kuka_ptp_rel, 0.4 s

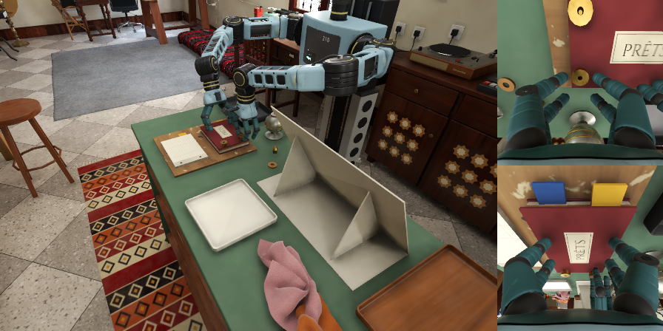R joints 91 25 -102 76 -69 62 42, 538 -25 56, -1 40 -92, -100 -4 0, 80, tips 19 -48 131, 19 48 131, -19 48 131, -19 -48 131. L joints 95 27 -104 93 -86 78 -23, 481 79 54, 0 0 -100, 4 -100 0, 34, tips 18 25 131, 19 -25 131, -19 -25 131, -19 25 131. Torso joints 625. Base. Camera 890 887 621, -36 -70 -62, -89 46 0

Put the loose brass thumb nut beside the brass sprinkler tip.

R: PTP_REL {A1 0.18, A2 0.04, A3 0.08, A4 0.07, A5 0.08, A6 0.18, A7 0.07}
R: GRIP(65.4)
L: PTP_REL {A1 -0.23, A2 1.26, A3 0.28, A4 -1.42, A5 0.13, A6 0.42, A7 -53.78}
L: GRIP(33.3)
SET_torso({t1 -1.9})
